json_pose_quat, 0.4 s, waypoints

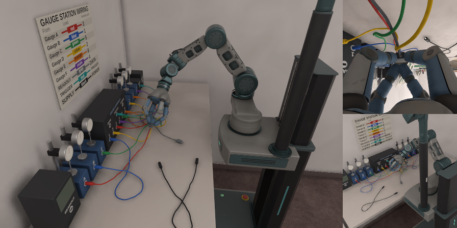R 490 74 982, 21 73 -65, -54 65 54, 9, tips 0 -20 156, 23 0 157, 0 9 152, -10 0 153. Base. Camera 287 956 1566, 11 -85 -52, -99 -13 0
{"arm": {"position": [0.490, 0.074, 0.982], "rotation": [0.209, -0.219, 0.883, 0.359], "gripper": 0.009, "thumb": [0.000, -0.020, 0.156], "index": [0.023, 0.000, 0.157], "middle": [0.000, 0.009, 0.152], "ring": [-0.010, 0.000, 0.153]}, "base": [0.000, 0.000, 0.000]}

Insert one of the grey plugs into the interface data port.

{"arm": {"position": [0.536, 0.090, 0.990], "rotation": [0.306, 0.042, 0.909, 0.280], "gripper": 0.000, "thumb": [0.000, 0.003, 0.143], "index": [-0.013, 0.000, 0.133], "middle": [0.000, -0.015, 0.134], "ring": [0.014, 0.000, 0.134]}, "base": [0.000, 0.000, 0.001]}
